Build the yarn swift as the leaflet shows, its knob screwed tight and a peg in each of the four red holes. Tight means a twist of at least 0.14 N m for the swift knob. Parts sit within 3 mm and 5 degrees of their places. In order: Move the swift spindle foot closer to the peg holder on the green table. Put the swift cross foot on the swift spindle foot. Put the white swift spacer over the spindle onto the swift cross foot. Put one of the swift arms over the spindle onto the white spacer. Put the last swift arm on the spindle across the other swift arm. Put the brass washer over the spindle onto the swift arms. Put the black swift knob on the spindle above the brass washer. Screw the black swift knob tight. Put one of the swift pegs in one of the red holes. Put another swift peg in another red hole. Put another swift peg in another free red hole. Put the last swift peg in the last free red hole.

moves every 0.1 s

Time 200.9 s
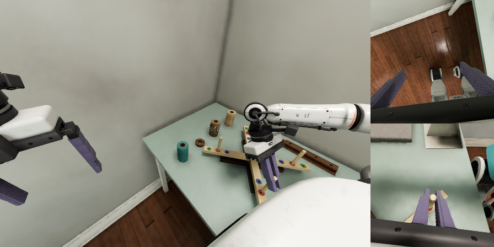C539 R576609297530579446412500452013e619539297 L431571284501600500587499550128e385508224 E470539

R501502500
R500502500
hold
hold
R500500500
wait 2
R500501501
R499502501
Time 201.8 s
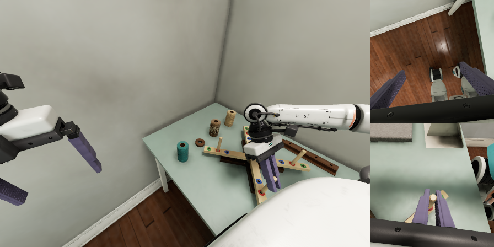C539 R576610297530579446412500452013e619539297 L431571284501600500587499550128e385508224 E470539

R499503501
R500504501
R500505500
R500506500
R500507500
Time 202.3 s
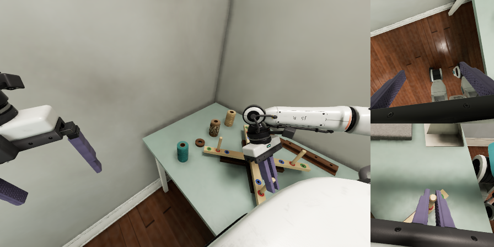C539 R575612297530579446412500452013e619541298 L431571284501600500587499550128e385508224 E470539

R500508500
hold
hold
hold
hold
